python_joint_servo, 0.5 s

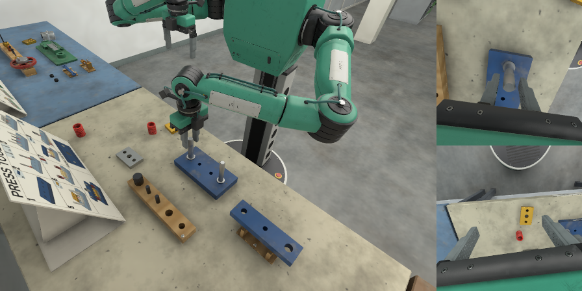R joints 81 42 -57 133 -76 114 -88, 390 -168 269, 0 0 -100, 0 100 0, 110. L joints 77 25 -80 94 78 -96 -27, 592 63 101, 0 0 -100, -100 10 0, 33. Torso joints 679. Camera 997 453 631, -59 -41 -70, -61 79 6
right.servo_j([1.417, 0.728, -0.996, 2.317, -1.326, 1.993, -1.534])
right.gripper.move(0.110)
left.servo_j([1.345, 0.428, -1.390, 1.648, 1.370, -1.670, -0.475])
left.gripper.move(0.033)
torso.move(0.679)

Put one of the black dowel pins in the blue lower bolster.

right.servo_j([1.417, 0.728, -0.996, 2.316, -1.327, 1.993, -1.535])
left.servo_j([1.421, 0.407, -1.338, 1.543, 1.420, -1.733, -0.559])
left.gripper.move(0.031)
